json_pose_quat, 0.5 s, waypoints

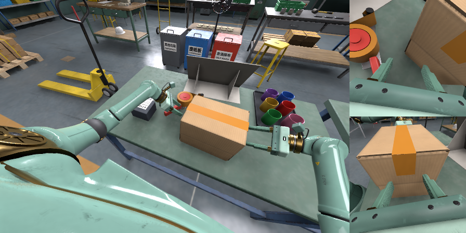R 509 -157 900, 6 91 -41, 99 2 17, 70. L 550 207 854, 32 -64 -70, -85 -51 8, 70. Base. Head 26 52. Camera 137 33 1358, 55 27 -79, 44 -90 0
{"right": {"position": [0.509, -0.157, 0.900], "rotation": [0.332, -0.555, -0.630, -0.429], "gripper": 0.070}, "left": {"position": [0.550, 0.207, 0.854], "rotation": [0.221, 0.811, -0.440, 0.315], "gripper": 0.070}, "base": [0.000, 0.000, 0.000], "head": [0.457, 0.906]}

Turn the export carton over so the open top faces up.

{"right": {"position": [0.510, -0.157, 0.900]}, "left": {"position": [0.504, 0.179, 0.894], "rotation": [0.319, 0.578, -0.619, 0.425]}}
